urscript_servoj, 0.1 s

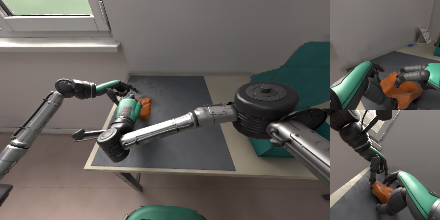R joints 95 -2 -105 101 9 -96 109, 500 169 35, 56 9 -82, 83 1 56, 59, tips 15 10 125, 24 84 126, 6 84 125, -10 41 66, -22 39 59. L joints 34 46 -13 97 96 -59 -10, 567 190 42, -5 -65 -76, -87 40 -29, 61, tips 15 5 125, 15 -98 126, 7 -43 74, -10 -40 66, -21 -39 59. Torso joints 157. Base. Head 3 34. Camera 191 5 393, 67 5 -74, 6 -100 -1
servoj([1.6594, -0.0428, -1.8267, 1.7618, 0.1590, -1.6777, 1.9063]) # right
rq_move(98) # right
set_thumb([0.015, 0.010, 0.125]) # right
set_index([0.024, 0.084, 0.126]) # right
set_middle([0.006, 0.084, 0.125]) # right
set_ring([-0.010, 0.041, 0.066]) # right
set_little([-0.022, 0.039, 0.059]) # right
servoj([0.5948, 0.8072, -0.2187, 1.6980, 1.6823, -1.0277, -0.1747]) # left
rq_move(94) # left
set_thumb([0.015, 0.005, 0.125]) # left
set_index([0.015, -0.098, 0.126]) # left
set_middle([0.007, -0.043, 0.074]) # left
set_ring([-0.010, -0.040, 0.066]) # left
set_little([-0.021, -0.039, 0.059]) # left
set_torso([0.157])
set_base([0.000, 0.000, 0.0000])
set_head([0.0583, 0.5939])

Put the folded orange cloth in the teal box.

servoj([1.6332, -0.0643, -1.8001, 1.7242, 0.1410, -1.6805, 1.8697]) # right
set_thumb([0.015, 0.009, 0.124]) # right
servoj([0.5980, 0.8090, -0.2179, 1.7010, 1.6821, -1.0290, -0.1703]) # left
set_middle([0.007, -0.044, 0.074]) # left
set_head([0.0600, 0.5935])
